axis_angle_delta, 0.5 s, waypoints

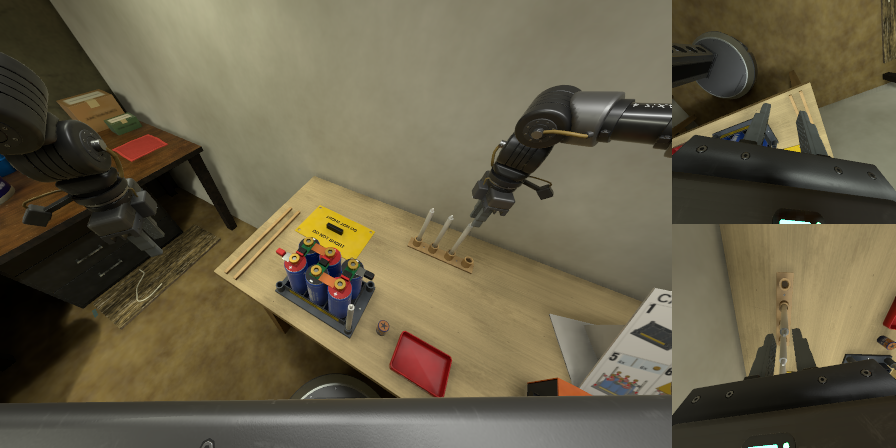R 538 -395 211, 0 0 -100, -96 28 0, 24. L 404 371 298, 0 0 -100, 92 38 0, 37. Base. Camera 127 0 674, 65 -1 -76, -1 -100 0

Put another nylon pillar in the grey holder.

right position: 0.1 0.2 -5.7; rotation: -0.13 -0.29 0.95 0.1; gripper: 2.7
left position: 0.0 0.0 0.0
